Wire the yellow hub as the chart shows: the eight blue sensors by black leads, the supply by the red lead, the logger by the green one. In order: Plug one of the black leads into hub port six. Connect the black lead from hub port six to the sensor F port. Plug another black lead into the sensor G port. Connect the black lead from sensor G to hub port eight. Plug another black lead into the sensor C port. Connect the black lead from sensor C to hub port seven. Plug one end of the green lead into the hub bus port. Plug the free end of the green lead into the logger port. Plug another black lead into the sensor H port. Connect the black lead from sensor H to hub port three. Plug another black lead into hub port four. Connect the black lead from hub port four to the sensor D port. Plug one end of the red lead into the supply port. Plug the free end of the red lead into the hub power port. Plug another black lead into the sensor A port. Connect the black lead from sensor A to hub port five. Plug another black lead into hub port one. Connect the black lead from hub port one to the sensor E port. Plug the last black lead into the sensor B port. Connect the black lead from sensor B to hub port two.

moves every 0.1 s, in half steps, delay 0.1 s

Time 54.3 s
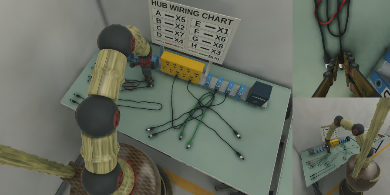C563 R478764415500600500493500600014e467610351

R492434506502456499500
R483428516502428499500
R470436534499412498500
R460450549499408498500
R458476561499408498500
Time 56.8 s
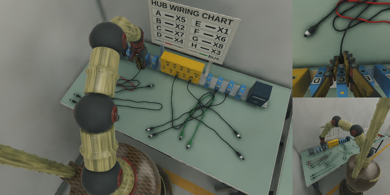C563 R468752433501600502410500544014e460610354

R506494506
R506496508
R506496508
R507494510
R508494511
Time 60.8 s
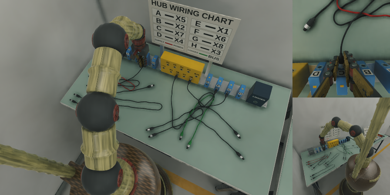C563 R470752437501600502409500543014e461613356

hold
hold
hold
hold
R500488496
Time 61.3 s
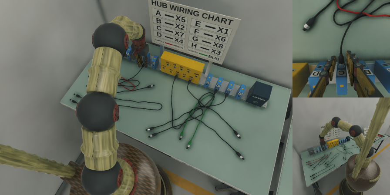C563 R470752437501600502409500543028e461613356

R497468490
R498448476500516500500
R504436452500542500500
R518448427500566500500
R540476409499578503500
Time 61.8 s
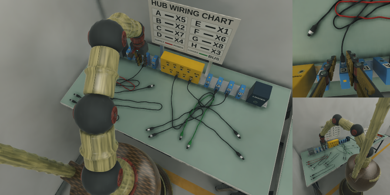C563 R470744433501600502416500554028e461605351

R555504400497582504500
R562516403497582504500
R552514420498570501500
R538508439498550501500
R521504459497530499500
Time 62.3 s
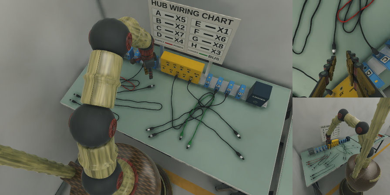C563 R483744410500600501470499595028e468595340

R510500481499514498500
hold
R501496497
hold
hold
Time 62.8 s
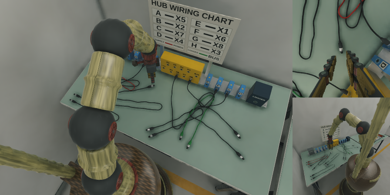C563 R486745405501600501484499599028e469594338

hold
R500494496
hold
hold
hold
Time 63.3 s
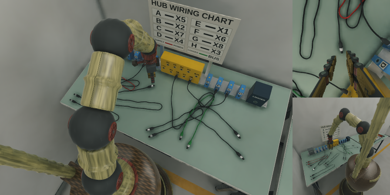C563 R486744405501600501483499599028e469594338

hold
hold
hold
hold
hold
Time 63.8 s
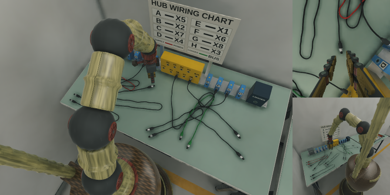C563 R485744405501600501483499599028e469594338

hold
hold
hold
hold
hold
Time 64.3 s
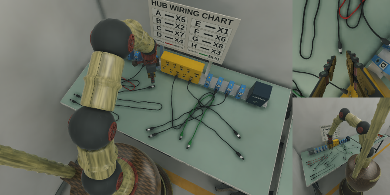C563 R485744405501600501483499599028e469594338

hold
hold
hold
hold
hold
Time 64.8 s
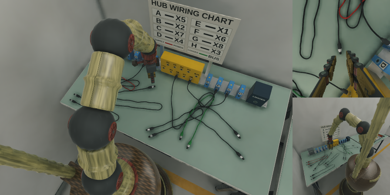C563 R485744405501600501483499599028e469594338

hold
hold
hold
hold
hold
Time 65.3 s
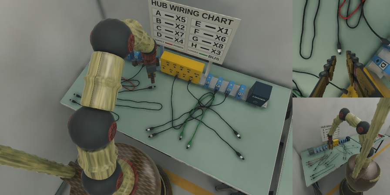C563 R485744405501600501483499599028e469594338

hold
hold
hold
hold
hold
